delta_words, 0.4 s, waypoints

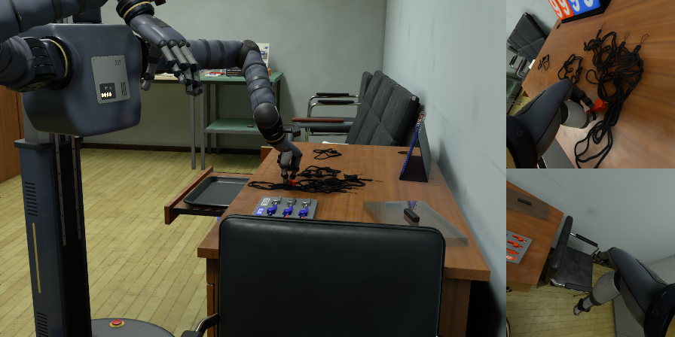R -155 117 1109, 0 100 0, 89 0 -46, 96, tips 15 -12 123, 21 106 124, 4 106 125, -13 107 122, -28 104 102. L 108 453 1683, -8 100 -1, -72 -7 -69, 0, tips 15 -39 124, 16 -57 125, 7 -44 69, -10 -40 61, -21 -40 55. Base. Camera 1234, 0 24 97, 100 -1 0

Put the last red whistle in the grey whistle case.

R near 1 L left 4 up 16 away 3 tipaway 15 tipleft 14t501492497i501508497m500500496r500499496l500499497 B500500500
